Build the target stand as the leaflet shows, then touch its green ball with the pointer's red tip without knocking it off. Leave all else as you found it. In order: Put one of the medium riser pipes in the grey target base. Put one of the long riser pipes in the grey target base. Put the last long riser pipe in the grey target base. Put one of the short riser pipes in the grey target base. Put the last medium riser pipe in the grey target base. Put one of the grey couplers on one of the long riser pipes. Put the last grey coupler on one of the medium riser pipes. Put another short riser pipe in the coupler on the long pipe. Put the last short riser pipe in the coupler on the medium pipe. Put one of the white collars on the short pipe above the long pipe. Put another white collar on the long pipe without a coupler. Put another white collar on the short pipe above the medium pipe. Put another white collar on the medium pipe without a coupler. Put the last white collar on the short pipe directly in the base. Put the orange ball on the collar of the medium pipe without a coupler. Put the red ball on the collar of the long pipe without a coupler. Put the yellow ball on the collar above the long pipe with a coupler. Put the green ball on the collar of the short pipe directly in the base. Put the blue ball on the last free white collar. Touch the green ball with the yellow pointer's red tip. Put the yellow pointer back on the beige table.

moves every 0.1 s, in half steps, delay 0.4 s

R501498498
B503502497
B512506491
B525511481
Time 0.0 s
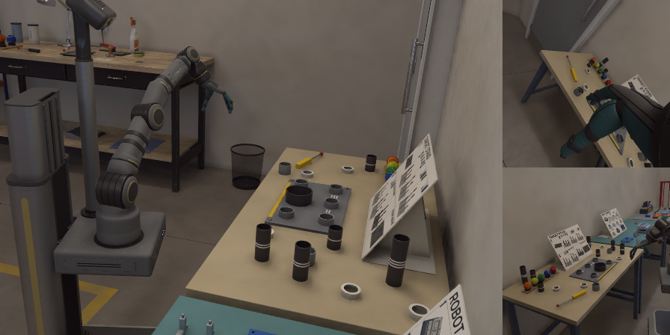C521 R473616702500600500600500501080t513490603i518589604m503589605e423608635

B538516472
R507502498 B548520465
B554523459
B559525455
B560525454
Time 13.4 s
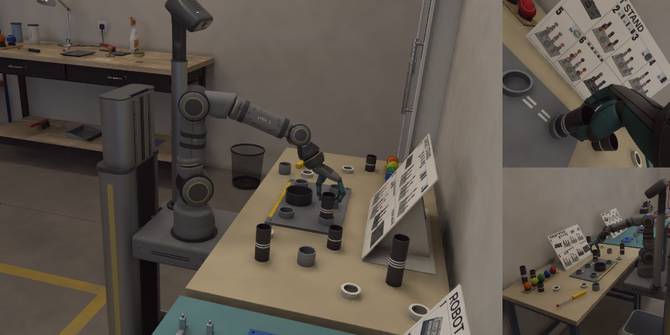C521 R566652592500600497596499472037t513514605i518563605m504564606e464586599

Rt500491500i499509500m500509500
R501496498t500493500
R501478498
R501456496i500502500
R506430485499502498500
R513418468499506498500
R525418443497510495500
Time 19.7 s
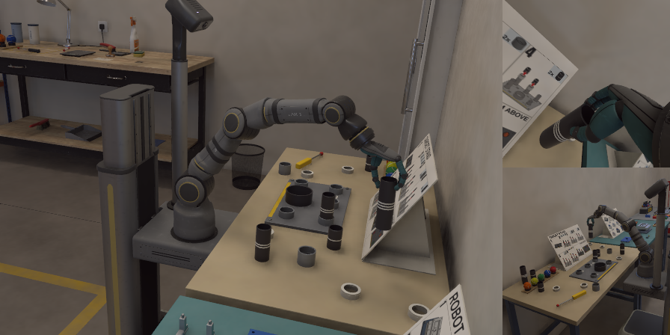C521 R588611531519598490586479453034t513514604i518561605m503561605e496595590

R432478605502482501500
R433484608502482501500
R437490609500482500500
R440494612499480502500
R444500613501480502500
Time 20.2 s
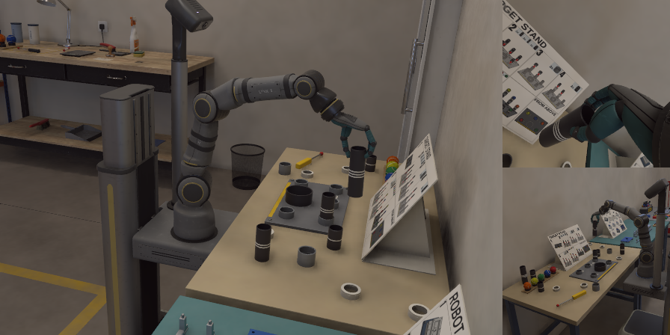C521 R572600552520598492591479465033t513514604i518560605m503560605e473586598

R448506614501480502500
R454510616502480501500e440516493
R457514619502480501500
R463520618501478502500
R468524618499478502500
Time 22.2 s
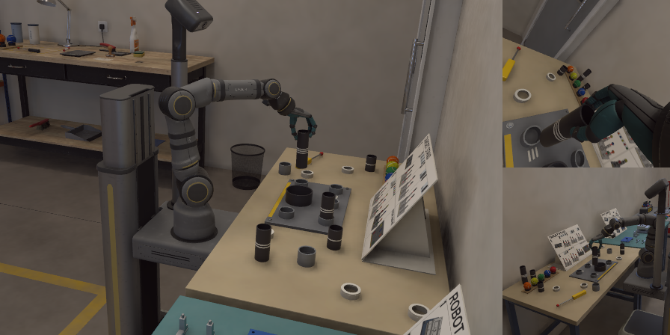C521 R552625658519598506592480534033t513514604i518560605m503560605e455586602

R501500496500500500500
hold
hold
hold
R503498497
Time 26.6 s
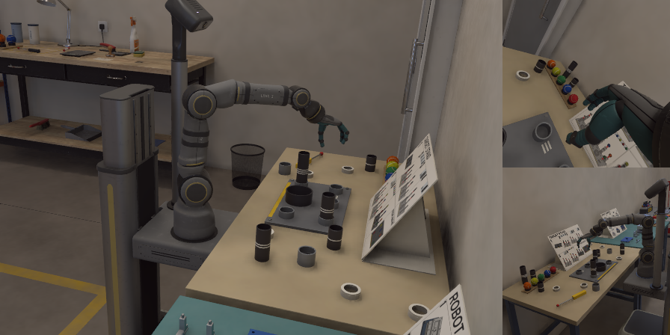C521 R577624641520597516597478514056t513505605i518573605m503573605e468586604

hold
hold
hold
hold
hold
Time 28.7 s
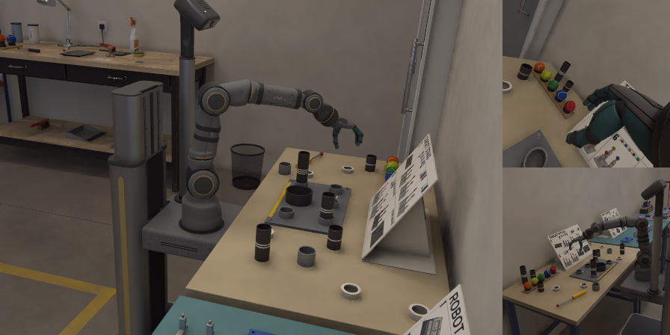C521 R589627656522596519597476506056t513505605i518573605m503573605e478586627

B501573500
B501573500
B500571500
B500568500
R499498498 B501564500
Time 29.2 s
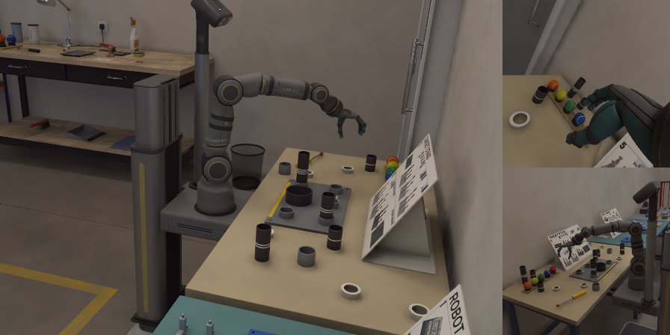C521 R599627690522596518597476506056t513505605i518573605m503573605e488586661

B501558500
B500552500
B500544500
B500536500
B501527500
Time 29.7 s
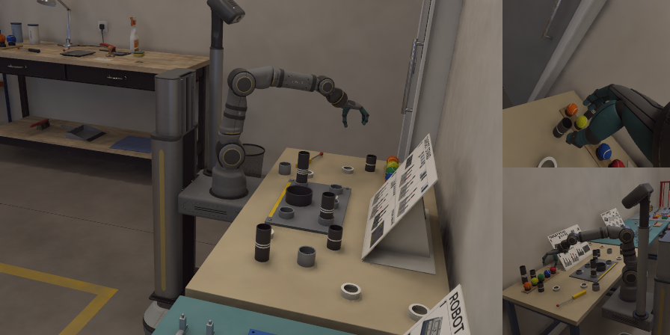C521 R609627724522596518597476506056t513505605i518573605m503573605e498586694

B500518500
hold
hold
hold
hold
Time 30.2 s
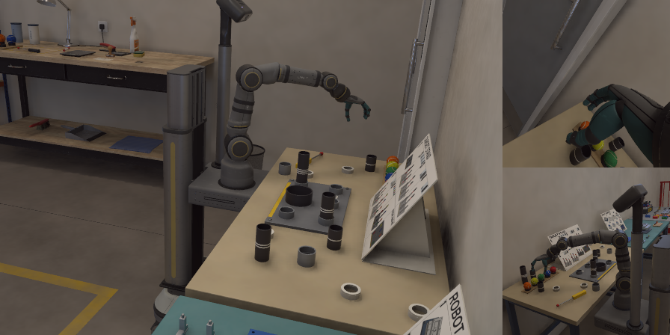C521 R614627742522596518597476506056t513505605i518573605m503573605e502586709

hold
hold
R512488487504508499500
R526478474509518498500
R549474454514528496500
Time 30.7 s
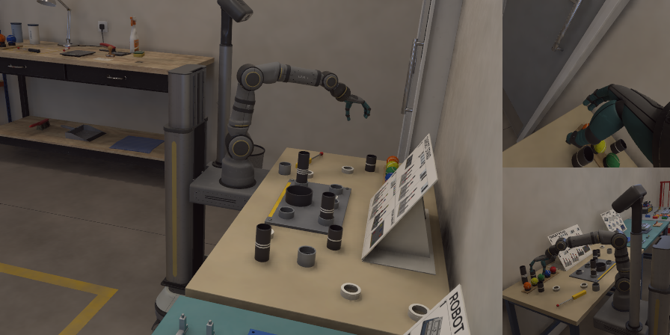C521 R614627744522596518597476506056t513505605i518573605m503573605e503586711

R568480437516532494500
R583490424516534494500
R590498420516534494500
R591502416514534494500
R591506416514532494500
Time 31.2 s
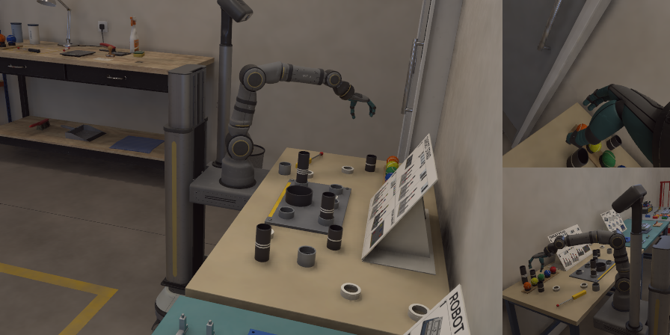C521 R622623737527594522596475490056t513505605i518573605m503573605e507587711

R591510416514532494500
R591514416516532494500
R591518418516532494500
R589524417516534494500
R584530425514534494500
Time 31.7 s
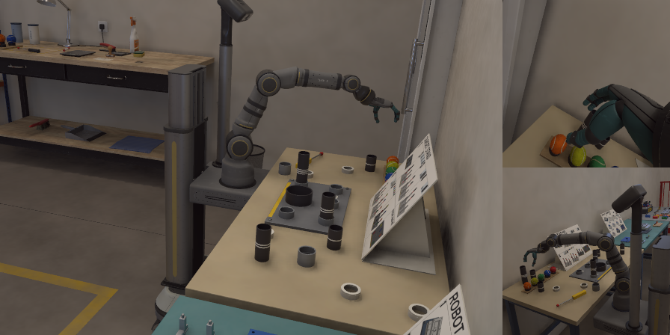C521 R643623719536590525589474463056t513505605i518573605m503573605e524592711

R576536433514532494500
R559538448512528493500
R537536465510524493500
R520524483
R506510493503506497500
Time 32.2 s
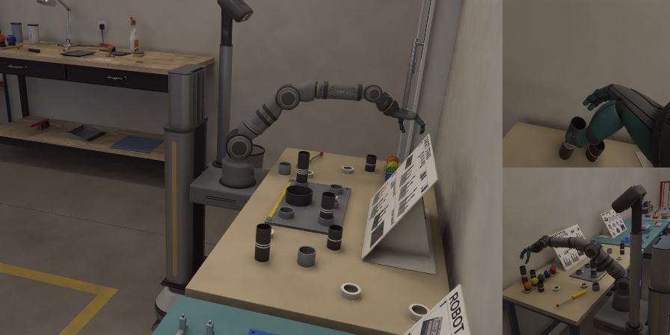C521 R663629701545586525576478439056t513505605i518573605m503573605e543606709

hold
hold
R500500500
R500502500
R501516504
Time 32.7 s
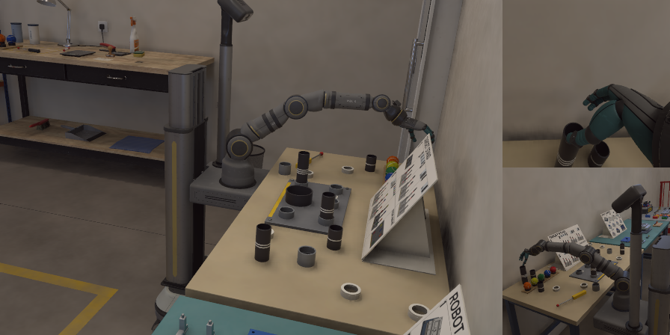C521 R668634697550583524568479430056t513505605i518573605m503573605e548611709

R502534509
R502546507
R499550502
R498542499
R498532499
R500518500
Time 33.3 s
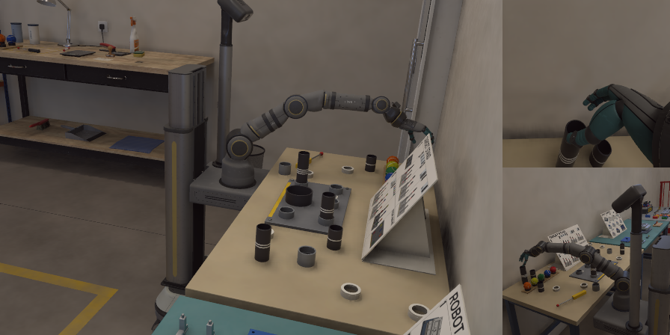C521 R669638698550583524568479430056t513505605i518573605m503573605e548611710

hold
hold
R499500498
hold
hold
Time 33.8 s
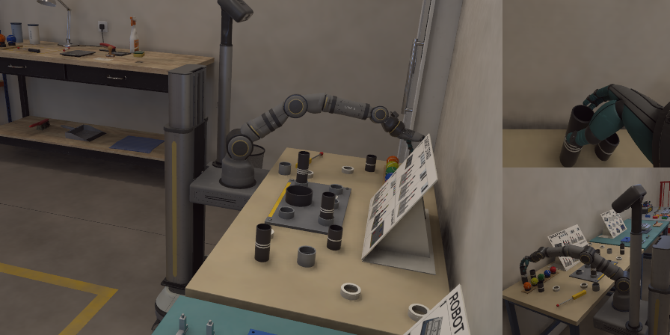C521 R669646698551583524568479430056t513505605i518573605m503573605e548611711

Rt500503500i500497500m500497500
R501500498t500508500i500492500m500492500
Rt500512500i500488500m500488500
Rt500511500i500488500m500488500
R498500499t500511500i500488500m500488500
R498496499t500501500i500499500m500500499
R498478499t500508499i499496499m500500499
R496452499t501516497i499493498m500499498
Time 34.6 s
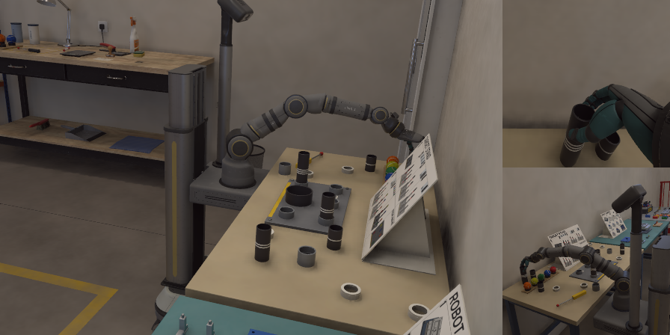C521 R669646698551583524568479430037t513514605i518563606m503563606e548611711

R483418495499498502500t501517496i499491497m500496498
R464400494t502518496i500488497m501492498
R436398490498496501500
R412410487497494503500t501517496
R392428483497492503500
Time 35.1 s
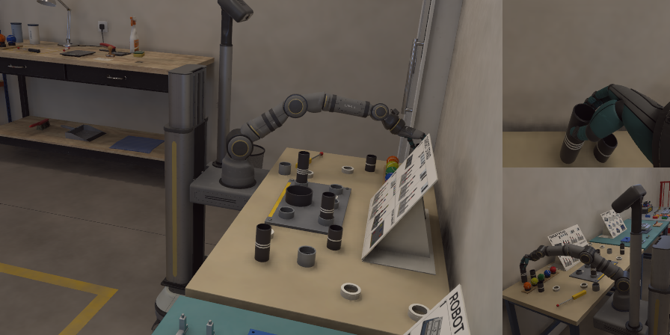C521 R668639698550583524568479430034t513515605i518562605m503562605e547610710

R380446482497492503500
R373466480497492503500
R370480481496492505500
R372496481496492505500
R382508482496492505500
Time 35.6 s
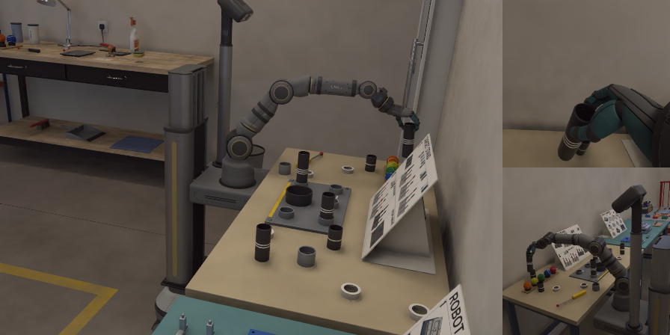C521 R651621696548584524571479433034t513515604i519561605m504561605e533597709

R406520485
R434526489499496504500
R467522492499496504500
hold
hold
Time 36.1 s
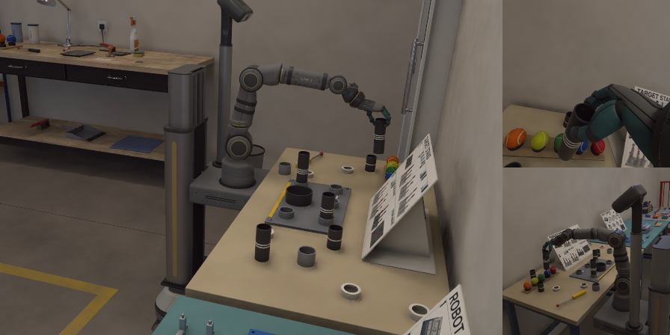C521 R621619691545586525576478439033t513515604i519561605m504561605e501586708

R501500498
hold
B500499500
Rt502518496 B500492500
B499477500
B499461499
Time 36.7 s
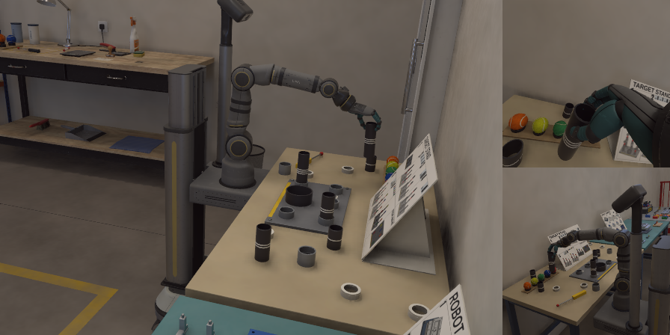C521 R616622691543587525577479440033t513515604i519561605m504561605e498586708

B499450499
B499444499
B498444499
B498449499
B499460499
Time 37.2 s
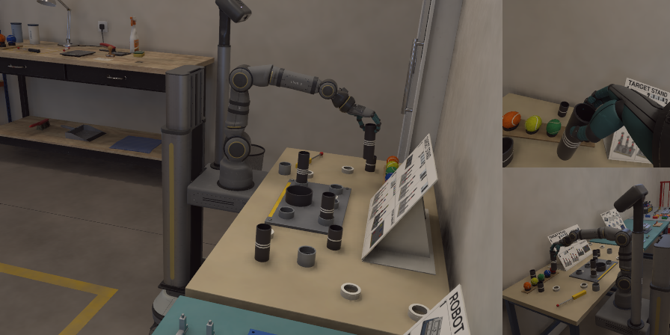C521 R613622680543587525577479440033t513515604i519561605m504561605e494586694

R501500502 B500475500
hold
hold
hold
hold
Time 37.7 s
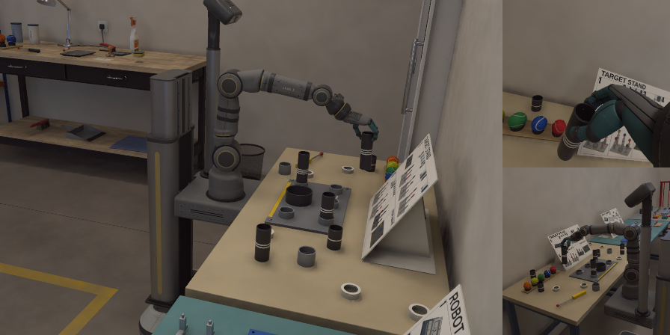C521 R605622655543587525577479440033t513515604i519561605m504561605e487586672

hold
hold
R484490497500498500500
R464484496
R434488491498496501500
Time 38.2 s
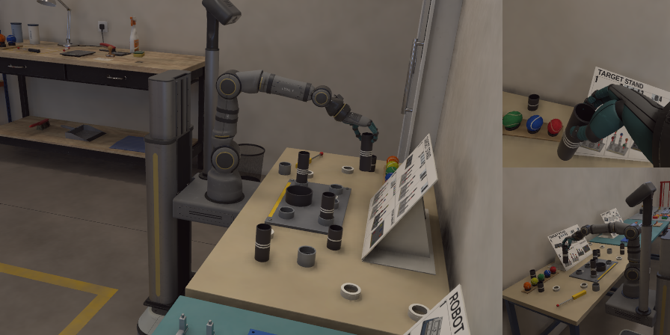C521 R605622655543587525577479440033t513515604i519561605m504561605e487586672

R412504489497494503500
R404526487497494503500
R414544489499494504500
R444554492
R472552496499498502500
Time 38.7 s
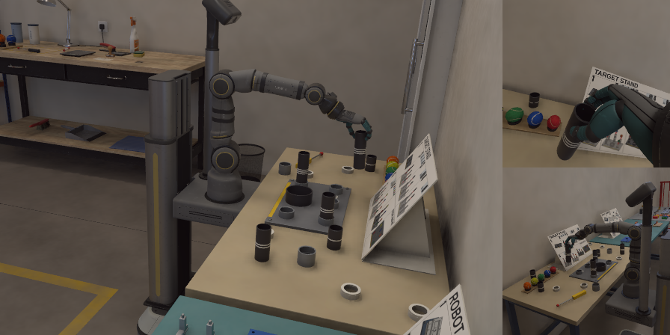C521 R595621653542587525578478442033t513515604i519561605m504561605e477586672

R492534498
hold
hold
hold
R502514501502500507500
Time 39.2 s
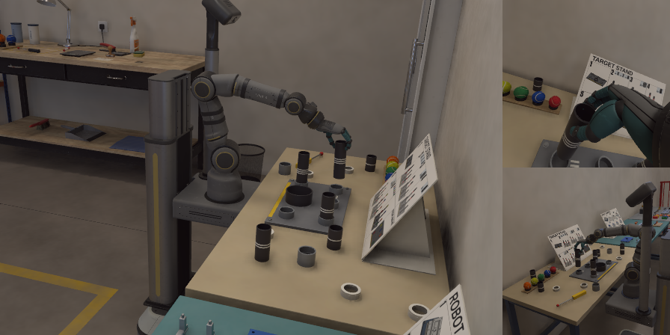C521 R583631652541588525580479444033t513515604i519561605m504561605e466588672

R499526502505500512500
R499534502
R500530500
R500526500
R500526500
R501526498
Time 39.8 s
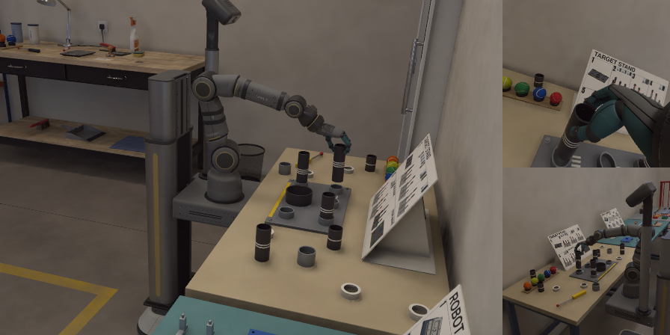C521 R582634652537589526581483444033t513515604i519561605m504561605e467588671

R501530498
R501536498
R502534501
R502524501
R500518500
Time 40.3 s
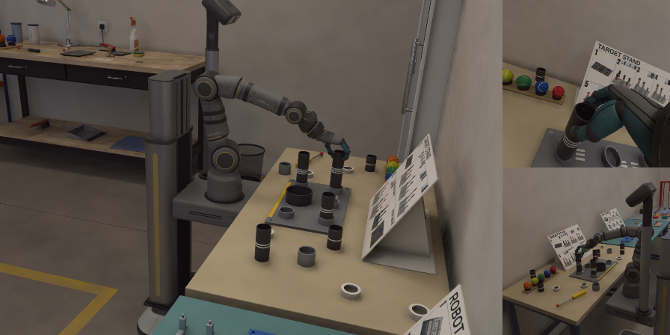C521 R582639653537589527581483444033t514515604i519561605m504561605e468588671

Rt496516497i498488498m500493499
hold
hold
R501498498
R501482498t495515497i499487497m500492498
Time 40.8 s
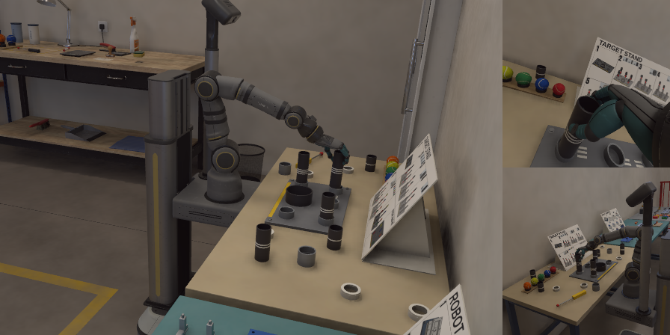C521 R582643652537589527581483444032t517517604i519562605m504562605e469587671

R501468498
R502460499
R500470500
R500484500
Rt501517496i500490498
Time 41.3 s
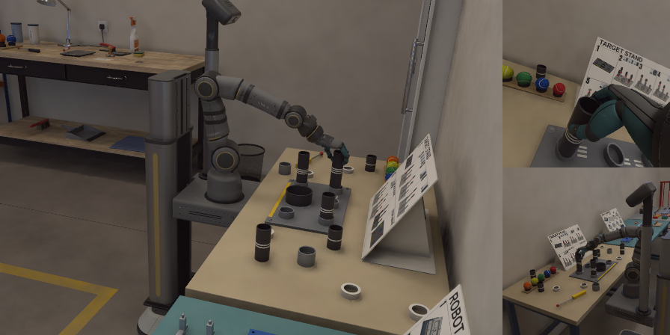C521 R582642652536589527581484444033t515516604i518561605m503562606e469587671

hold
hold
R508504500502500507500
R515508500502500513500
R515514500502500513500t502518496
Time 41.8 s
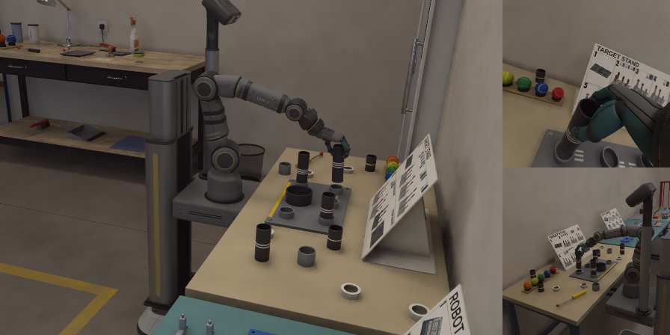C521 R582636653536589527581484444033t511515604i518560605m503562606e468588672

R506516500
R501518498
R501518498
R501520498
R500524500
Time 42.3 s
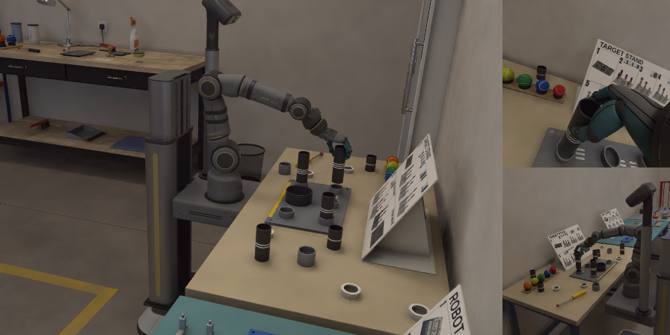C521 R584638653530591528582490443033t512515604i518560605m503562606e472587672

R500528500
R501528498
R501528498
R501522498t503518496
R501514498
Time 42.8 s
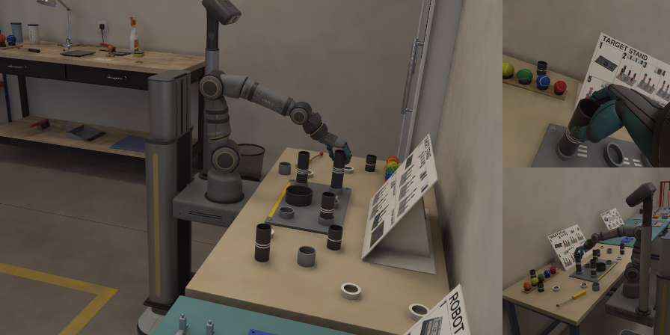C521 R584643653530591528582490444033t512515604i518560605m503562606e473587671

hold
hold
hold
R502502501t501509499i499495499m500496499
R502500501t499500500i500499500m500499500
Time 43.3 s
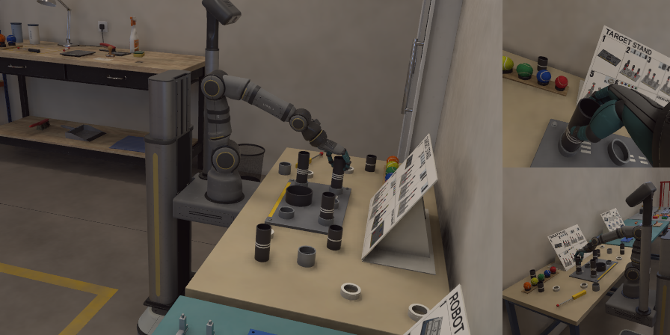C521 R584648653530591528582490444033t513515604i518560605m503562605e474586671

Rt500499500i500501500m500501500
Rt500499500i500502500m500502500
Rt500499500i500503500m500503500
Rt500498500i500503500m500503500
Rt500492500i500509500m500508500
R501496498t500491500i500510500m500509500
R501476498t500494500
R501448498
R499416489499502502500
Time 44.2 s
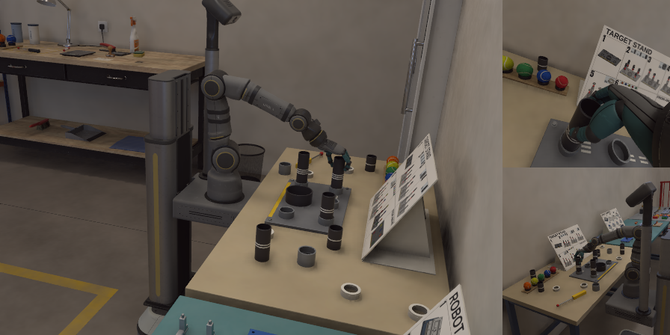C521 R584648653530591528582490444040t513512605i518564605m503565606e474586671

R498398477496504505500
R493402446495510509500
R487420415492512512500
R481448388492514512500
R480474375492514514500
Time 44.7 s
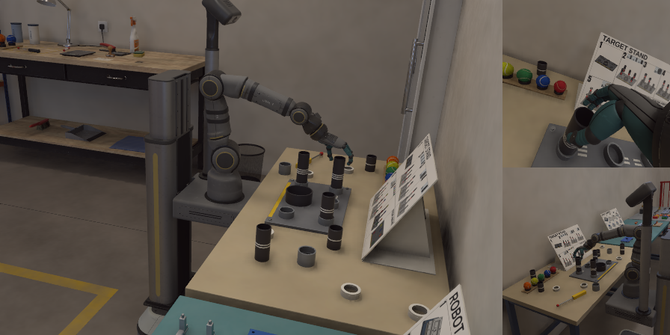C521 R584637652530591527582490443055t513505605i518573605m503573606e472587672

R477496370492514514500
R478508369492514514500
R477518370492514512500
R479526371492514512500
R479532373492514512500
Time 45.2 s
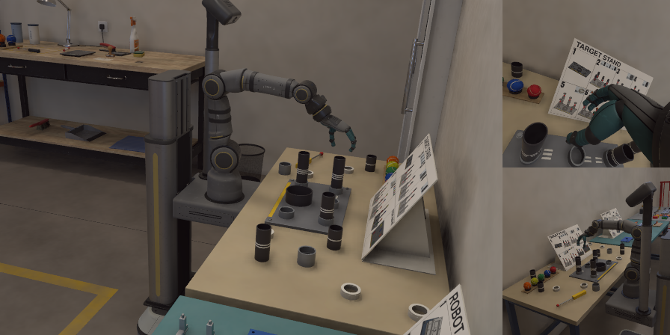C521 R580623630523595520576495436056t513505605i518573605m503573606e479586671

R479538373490514512500
R478542375491514510500
R479548377490514512500
R479552379492514512500
R480556382492512512500
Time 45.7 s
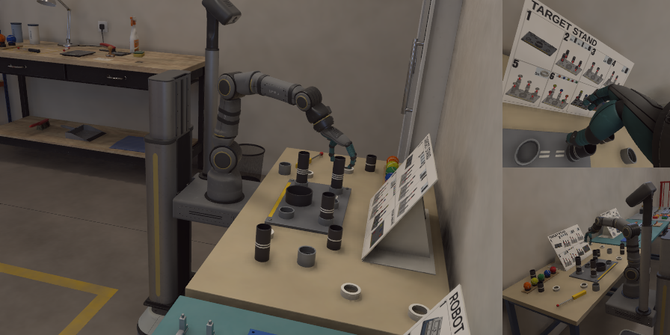C521 R575629601515598512570498428056t513505605i518573605m503573606e494587667

R481562388492512512500
R483566401490512512500e556542450
R488564426491512510500
R493556452491510508500
R498536479
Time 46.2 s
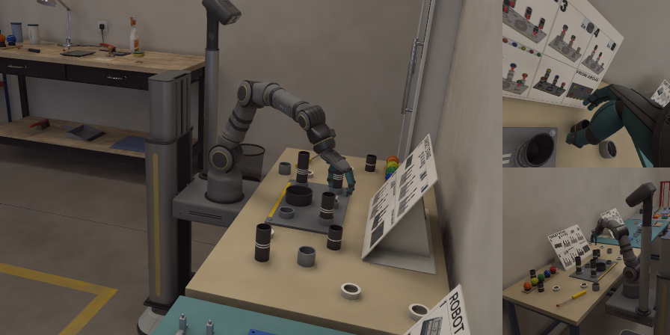C521 R570640573506600505562500422056t513505605i518573605m503573606e510594655

R500516492498504501500
hold
hold
hold
hold
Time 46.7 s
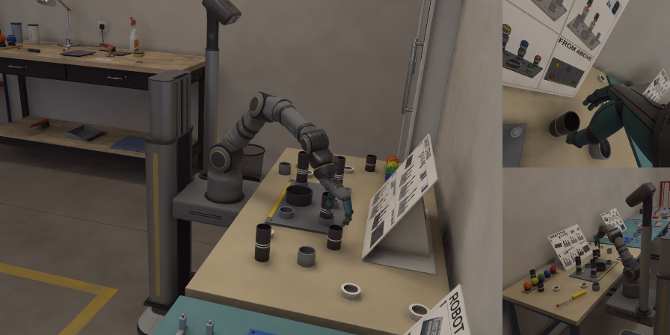C521 R567652559500600500556500417056t513505605i518573605m503573606e516599650

hold
R499500502
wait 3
R502514501
R504530501
R504544501
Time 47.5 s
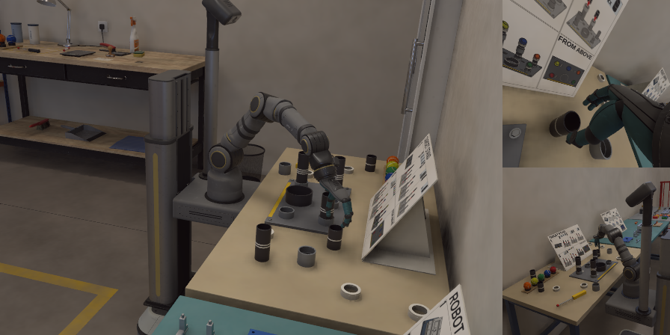C521 R567652559500600500556500417056t513505605i518573605m503573606e516599650

R502544501
R500538500
R500528500
R500516500
hold
hold
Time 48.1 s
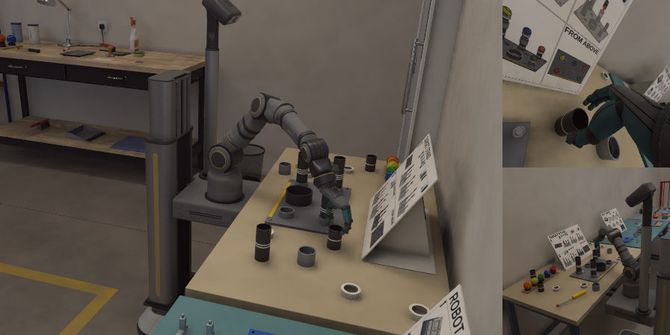C521 R568660560500600500556500417056t513505605i518573605m503573606e517600650

hold
R501502498t500503500i500497500m500497500
Rt500509500i500492500m500491500
Rt500512500i500488500m500488500
Rt500511500i500488500m500488500
Rt500510500i500488500m500488500
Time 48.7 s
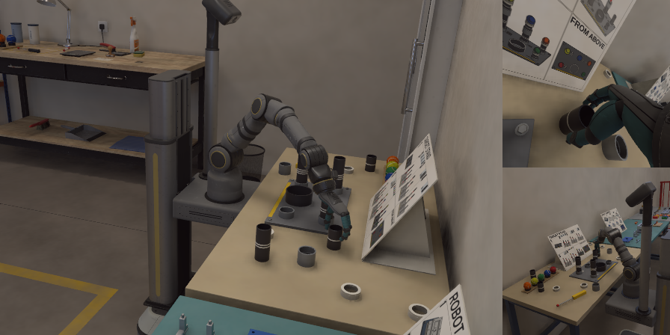C521 R568663560500600500556500417056t513505605i518573605m503573606e518600649

R500498500t500499500i499499500m500499500
R499480502t500506499i499497499m500499499
R496458505t501513497i499494498m501498498
R483434522t501518496i500490498m501496498
R466424544m500495498
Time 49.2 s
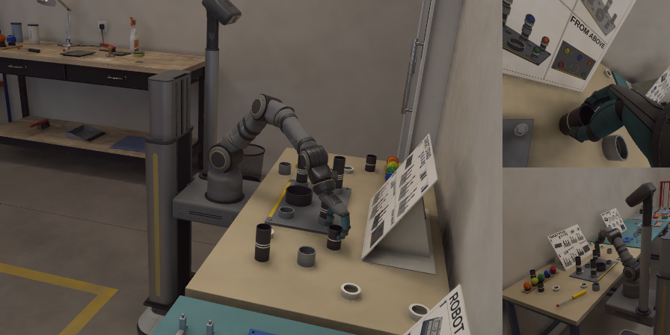C521 R568663560500600500556500417034t513514605i518561606m503560606e518600649

R449430568t501517496i499488497m500493498
R436442583m500492498
R429456592
R426466597
R425478599
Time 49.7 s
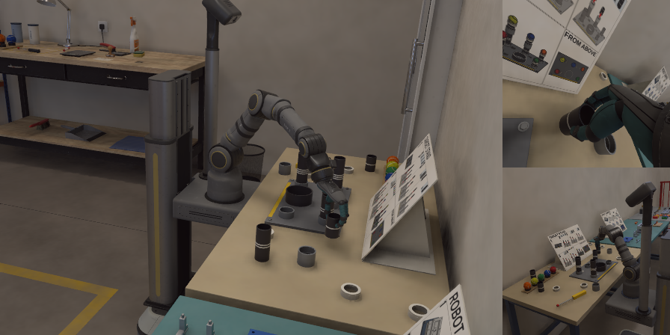C521 R564651565500600499556499417033t513516604i518562606m503562605e511593656

R425486599
R427496593
R434506585
R453524561
R475534536
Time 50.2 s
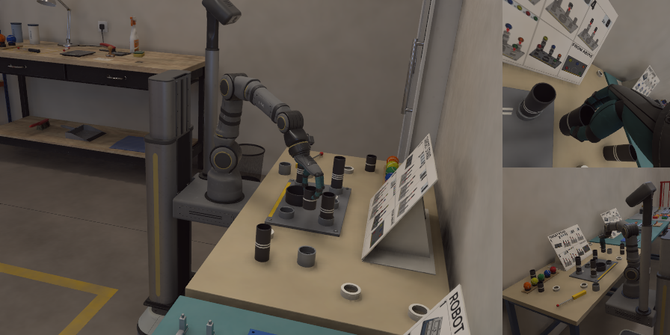C521 R549643584501600499556499417033t513515604i518561605m503561605e487586667

R492530514
hold
hold
R500500500
Rt500517497i500489498m501494499
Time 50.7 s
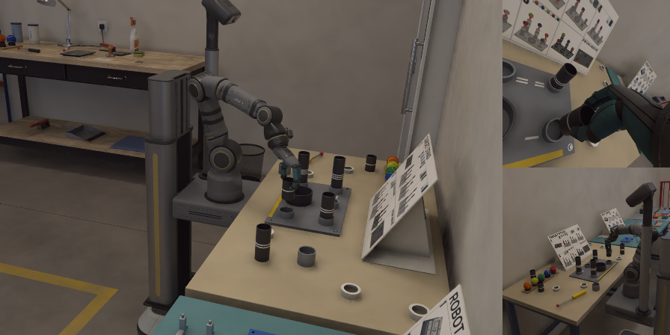C521 R536647601500600499556499417033t513515604i518561605m503561605e463589675

R502502501
R505514497
R507528498
R507534498
R504534499
R502530499
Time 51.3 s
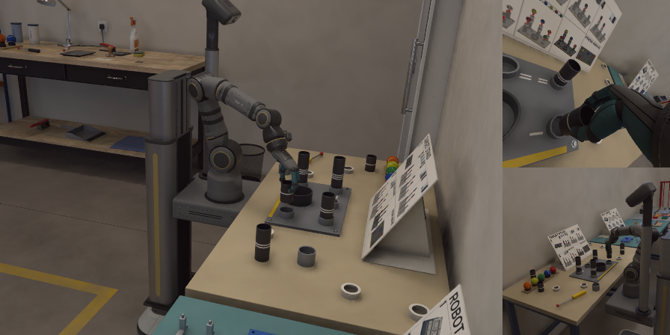C521 R536648601500600500556500417033t513515604i518561605m503561606e463589675

R501526498
R501528498
R500528500
R500528500
R500522500
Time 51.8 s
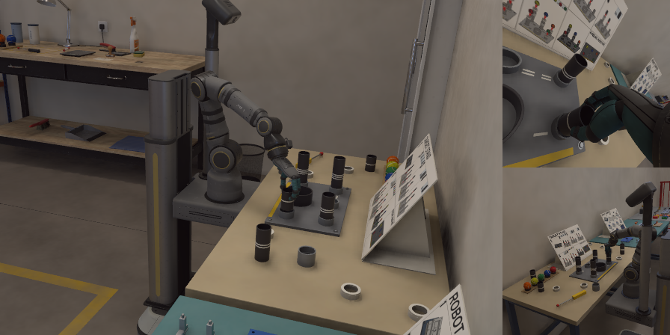C521 R537655601500600500556500417033t512515604i518561605m504561606e466588674

R501514498
hold
hold
R502502501t501513497i499492498m500495498
R502500501t500504500i500497500m500498500
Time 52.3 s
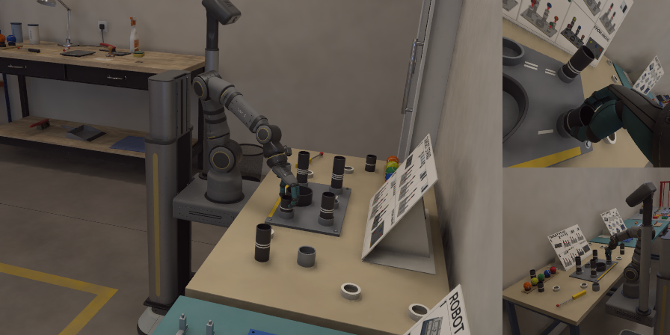C521 R537661601500600500556500417033t512515604i518560605m504561606e468588673

Rt500499500i500501500m500501500
Rt500499500
Rt500499500i500502500m500502500
R501500498t500498500i500502500m500503500
Rt500495500i500507500m500507500
R501496498t501490500i500511500m500511500
R502478501t501493500
R501456496i499506500
R493436475500508500500
R483430449500516500500
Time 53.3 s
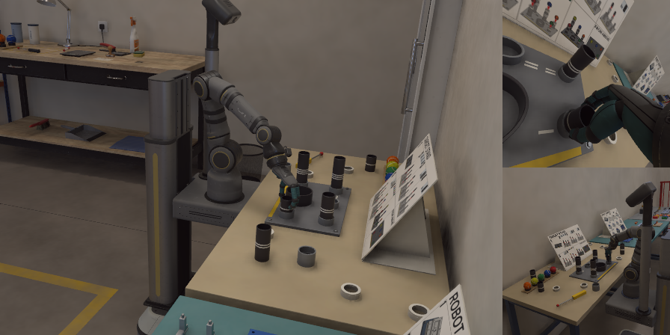C521 R536661601500600500556500417043t512510605i518566606m503567606e468588673

R475436422500524500500
R468448403500524500500t500501500
R465462390500526500500
R463472385500524500500
R463478383500524500500
